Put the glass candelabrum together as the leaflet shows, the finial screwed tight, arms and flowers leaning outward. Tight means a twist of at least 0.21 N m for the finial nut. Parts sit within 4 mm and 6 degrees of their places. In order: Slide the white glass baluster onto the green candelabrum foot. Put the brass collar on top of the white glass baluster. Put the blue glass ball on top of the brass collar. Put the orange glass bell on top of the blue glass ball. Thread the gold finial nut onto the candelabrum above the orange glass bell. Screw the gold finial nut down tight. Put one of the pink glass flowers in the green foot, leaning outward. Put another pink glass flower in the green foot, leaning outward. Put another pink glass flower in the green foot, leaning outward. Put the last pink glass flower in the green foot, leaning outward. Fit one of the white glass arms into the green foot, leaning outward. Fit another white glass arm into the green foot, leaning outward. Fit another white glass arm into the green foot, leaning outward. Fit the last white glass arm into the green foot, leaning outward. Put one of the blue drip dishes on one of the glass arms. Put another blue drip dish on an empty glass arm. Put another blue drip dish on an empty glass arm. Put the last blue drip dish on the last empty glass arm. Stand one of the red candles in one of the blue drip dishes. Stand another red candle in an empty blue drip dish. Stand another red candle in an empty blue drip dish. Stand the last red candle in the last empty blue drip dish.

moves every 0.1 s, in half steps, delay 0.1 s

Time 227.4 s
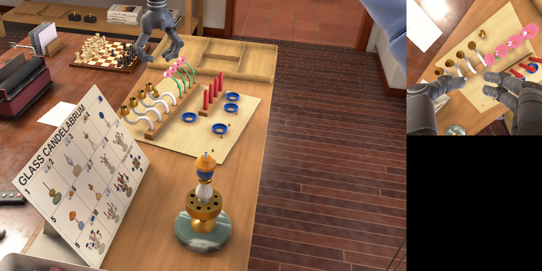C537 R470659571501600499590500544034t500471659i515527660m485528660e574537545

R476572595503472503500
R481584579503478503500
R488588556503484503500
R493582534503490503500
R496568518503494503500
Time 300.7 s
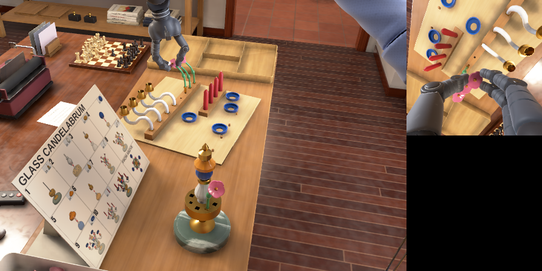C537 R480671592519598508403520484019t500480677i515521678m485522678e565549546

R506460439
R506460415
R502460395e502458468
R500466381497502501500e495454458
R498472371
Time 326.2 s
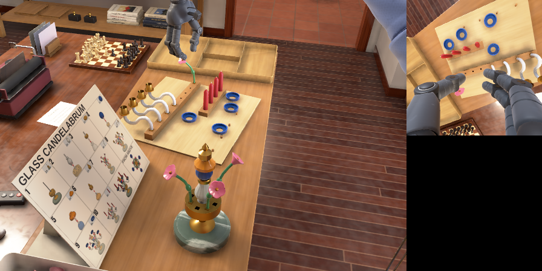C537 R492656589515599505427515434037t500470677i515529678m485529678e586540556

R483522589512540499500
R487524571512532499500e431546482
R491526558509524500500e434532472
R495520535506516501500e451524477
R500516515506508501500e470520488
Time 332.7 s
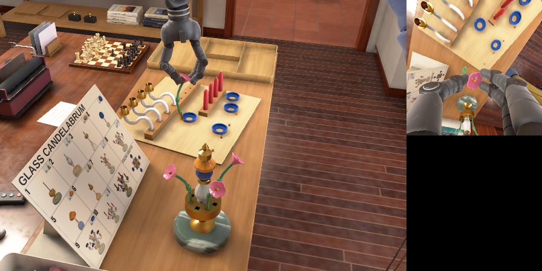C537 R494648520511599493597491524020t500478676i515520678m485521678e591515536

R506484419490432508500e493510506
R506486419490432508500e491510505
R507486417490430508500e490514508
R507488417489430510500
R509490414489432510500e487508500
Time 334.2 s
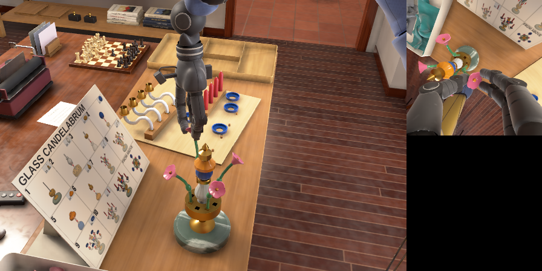C537 R501646455506599485470516594020t500478676i515520678m485521678e580518532

R503498497498500499500
R503498499
hold
hold
hold
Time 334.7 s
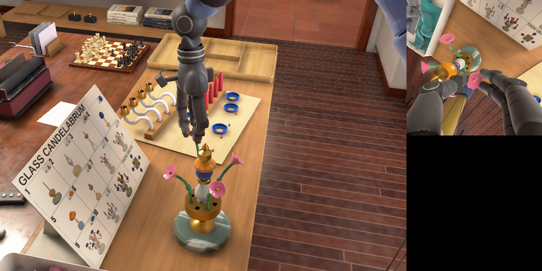C537 R501647453506599484470517594020t500478676i515520678m485521678e580519532

hold
R503498499
R503504499501500503500
R503506497503500503500
R504506495504502502500
R503506495
R503508497
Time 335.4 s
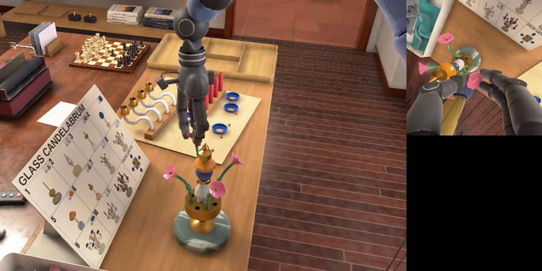C537 R501649452505599486470515594020t500478676i515520678m485521678e579518531

R504506500
hold
R503498499
R503500499
hold
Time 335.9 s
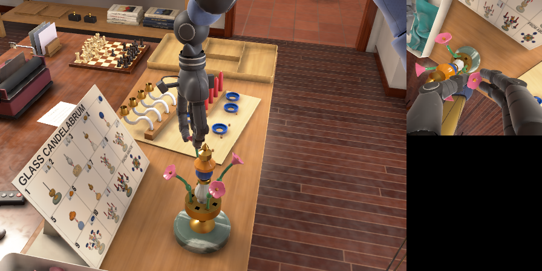C537 R501651452505599486470515594020t500478676i515520678m485521678e578519531

R503500499
R503500499
R503502499
R503502499
R503504499501500503500
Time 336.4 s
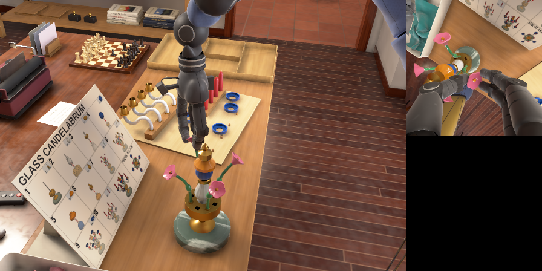C537 R501652452505599486470515594020t500478676i515520678m485521678e577520531

R503508499
R503508499
R503506499
R503506499500500500500
R503506499
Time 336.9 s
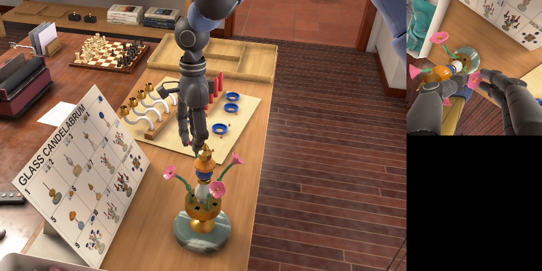C537 R501654452504599486470514594020t500478676i515520678m485521678e576521531

R503506499
R503504499
R503500499
hold
hold
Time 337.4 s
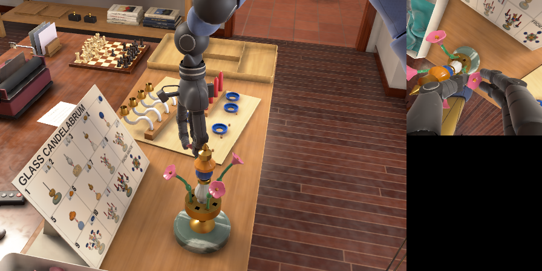C537 R501657452504599486470515594020t500478676i515520678m485521678e575522531

Rt500506498i500495498m500496498
Rt500501500i500499500m500499500
Rt500498500i500501500m500501500
Rt500497500i500502500m500503500
Rt500497500i500503500m500503500
hold
Ri500503500m500501500
hold
R503494499i500500499m500499500
R502478501
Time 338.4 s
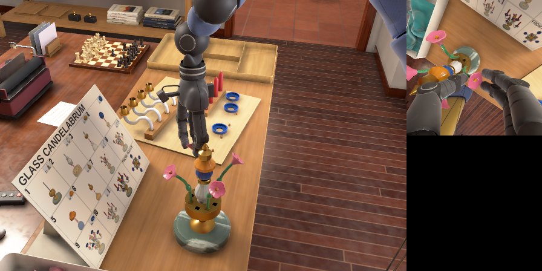C537 R501657452504599486470515594028t500474677i515525679m485525678e575522531

R502460505500502500500m500499500
R502446505501510498500m500501500
R501442507502522496500m500501500
R500452513503542495500
R497468521504562491500
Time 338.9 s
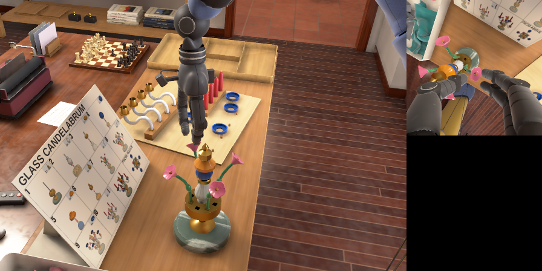C537 R501646454504599486479514597028t500474677i515524678m485524678e581518532

R493482530505570489500
R493492534504570491500
R493496539506570492500
R493498545506570492500
R492504547503570493500
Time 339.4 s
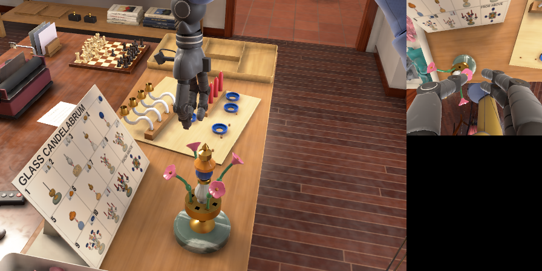C537 R498642463504599488543510590028t500474677i515525678m485525678e583521537

R491508549503570493500
R488510550506570492500
R487512551506570492500
R488512550505570494500
R486512551505570494500
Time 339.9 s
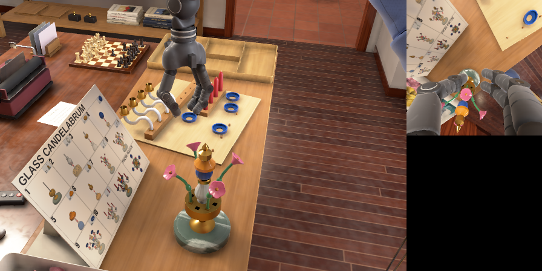C537 R495645477503599489591502542028t500474677i515525678m485525678e583529545

R486512551505570494500
R485512548505570494500
R483512547504570495500
R480512548504570495500
R481512546505570494500e488510501
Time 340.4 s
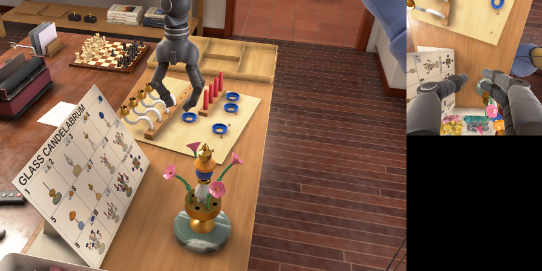C537 R489649491503600491597495475028t500474677i515525678m485525678e583538552

R481514546505570494500e489494491
R477510545506570496500e489508499
R475512544503570497500e485528509
R475514544503570497500e483528508
R475512546504572495500e482504492
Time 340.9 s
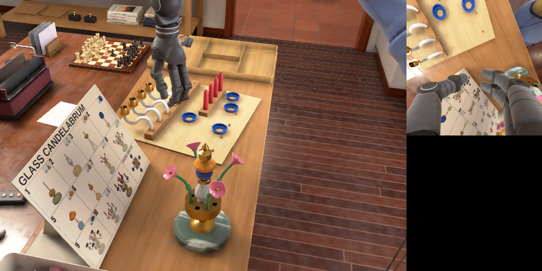C537 R482653504502600493559493419028t500474677i515525678m485525678e580541553

R472510542503572497500e481502489
R471510539503570497500
R471512539503570497500
R470514541503570497500e476518495
R468514540503570499500e474502484
